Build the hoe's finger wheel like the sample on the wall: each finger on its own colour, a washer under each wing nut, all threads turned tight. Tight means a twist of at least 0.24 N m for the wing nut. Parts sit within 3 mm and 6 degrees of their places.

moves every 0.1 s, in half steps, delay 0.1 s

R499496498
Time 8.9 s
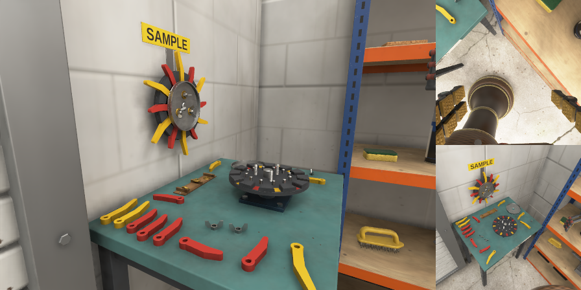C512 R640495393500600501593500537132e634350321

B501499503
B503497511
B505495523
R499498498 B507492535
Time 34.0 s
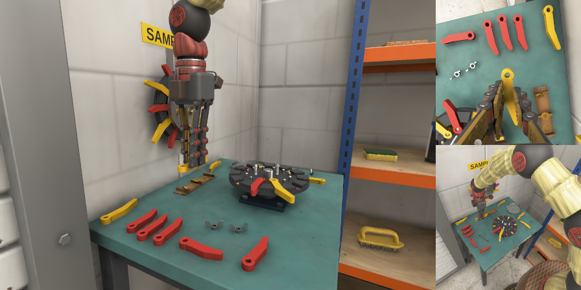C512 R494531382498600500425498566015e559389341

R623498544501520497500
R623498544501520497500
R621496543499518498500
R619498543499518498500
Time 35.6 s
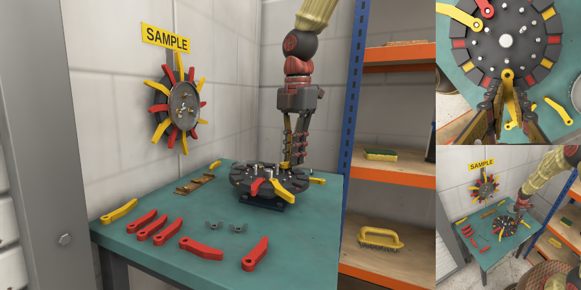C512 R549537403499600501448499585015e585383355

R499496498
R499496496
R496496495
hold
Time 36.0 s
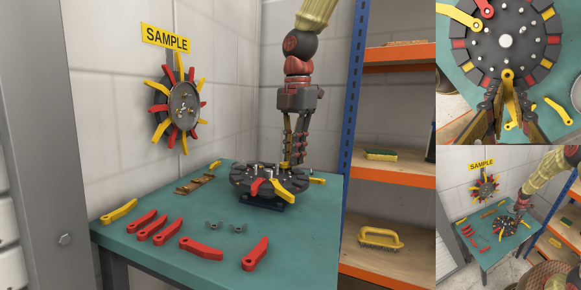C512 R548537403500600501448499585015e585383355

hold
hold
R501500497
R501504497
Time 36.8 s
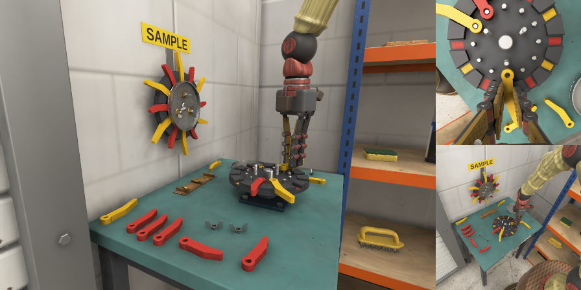C512 R548539403499600501448499585015e584384355

R501506497
R501508497
R499508496
hold
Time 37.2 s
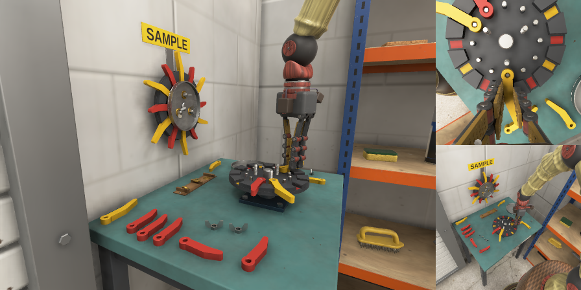C512 R548541403500600501448500585015e583385356

hold
R499494498501500502510
R499494498500500500507
hold
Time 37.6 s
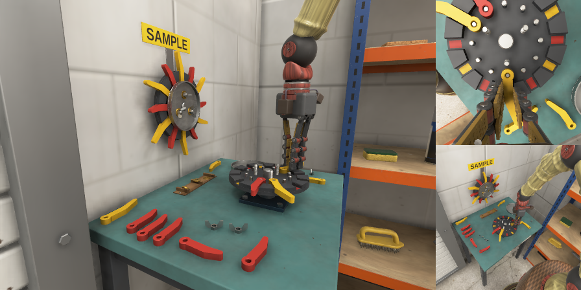C512 R548541403500600501448499585016e583385356

hold
hold
R502490499
R502480499
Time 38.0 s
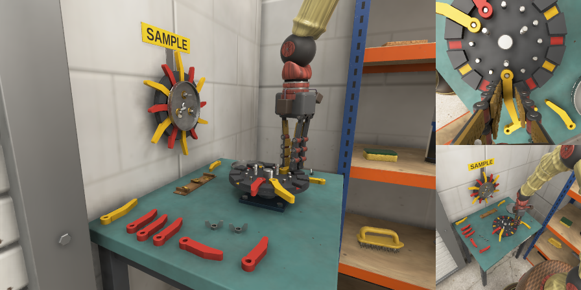C512 R548540403500600501448499585023e583384356

R503478514501494502500
R506484534500484500500
R506494566500474500500
R508500595500462500500
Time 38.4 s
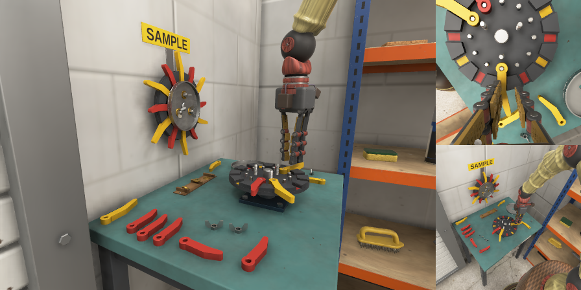C512 R549537413500600501436499577023e585385359

R509512611500454500500
R509526618500452500500
R510542607500456500500
R510550594503462501500
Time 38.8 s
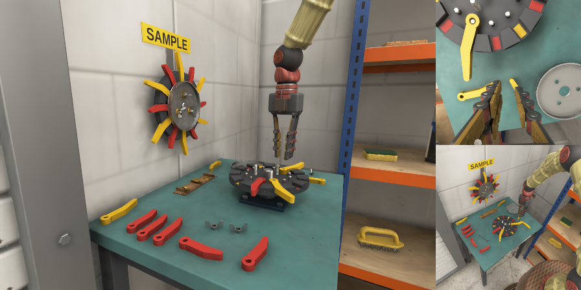C512 R550543435500600499416500555023e585397373

R508542565504472501500
R506524534504482501500
R502508512
hold
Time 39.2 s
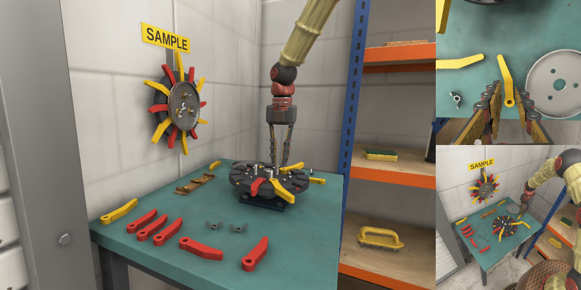C512 R551550445500600500409499542023e585406380

hold
R500496500500500500500
hold
hold
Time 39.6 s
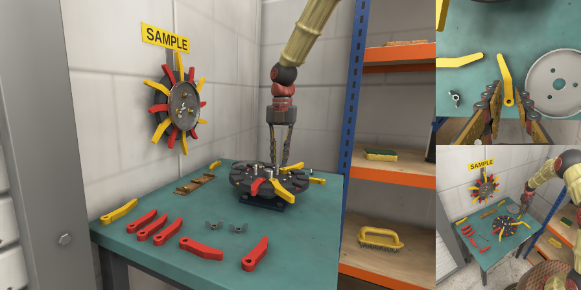C512 R551550445500600500409500542023e585406380

R501498496
R501498496
R501506497
R501514497
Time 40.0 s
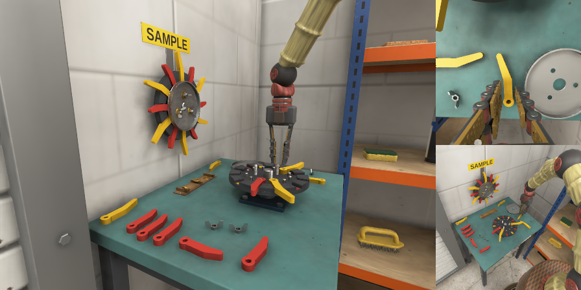C512 R551551445500600501409499542023e585407380

R501520497
R501518497
R501514497
R501508497500500500488
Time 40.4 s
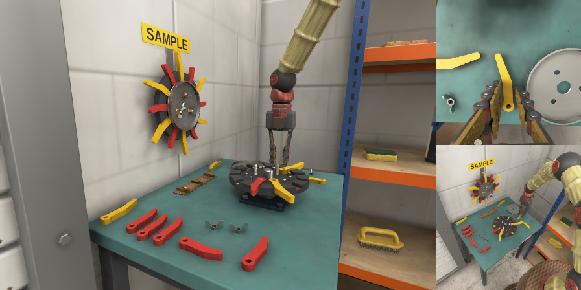C512 R551556445500600500409500542023e584410382

hold
hold
hold
hold
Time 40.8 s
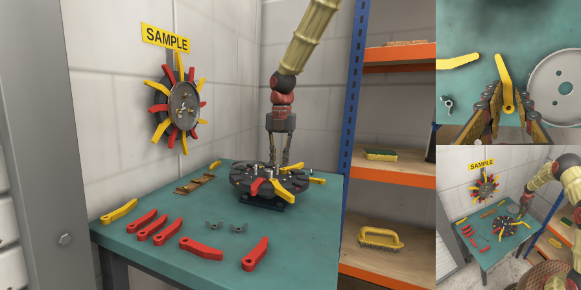C512 R551556445500600500409500542021e584410382

hold
hold
hold
R501496497502500499493
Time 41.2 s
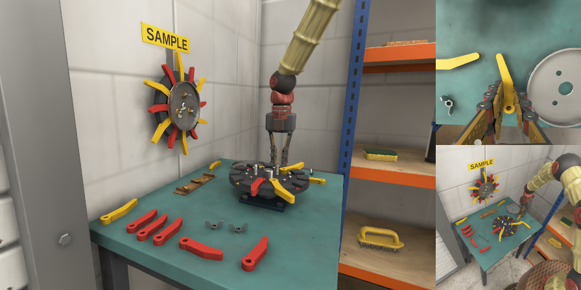C512 R551556445500600500409500542016e584410382

R498490494502502499500
R494482489500508500504
R480460473500524500500
R463436454500548500500
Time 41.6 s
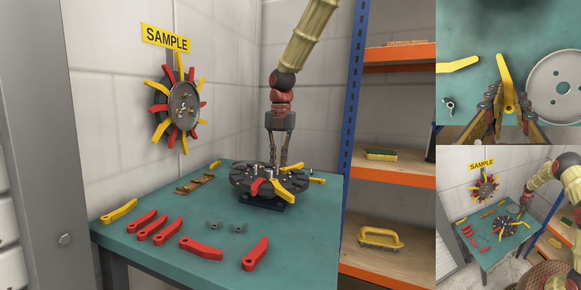C512 R549553443500600501413500549016e583407379

R443418433500568500500
R429414417500584500500
R422424411498594501500
R422438409498596501500
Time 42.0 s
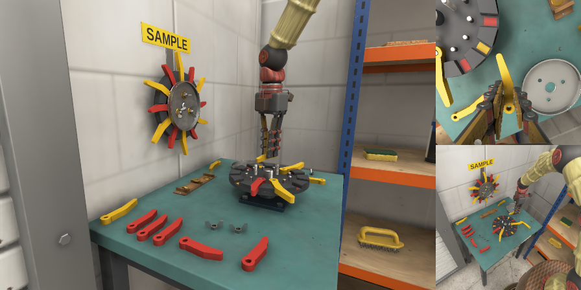C512 R533535425500600502463498593016e579393366

R422460411498596501500
R422482411498596501500
R429506417498588501500
R439524428498576501500
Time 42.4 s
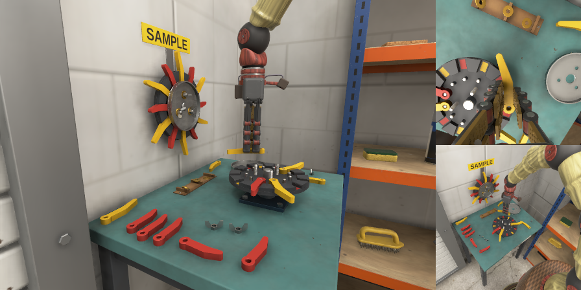C512 R517533407500600501528499596016e571389355

R456528447499556503500
R477522470499532503500
R494510487499514503500
R501500496
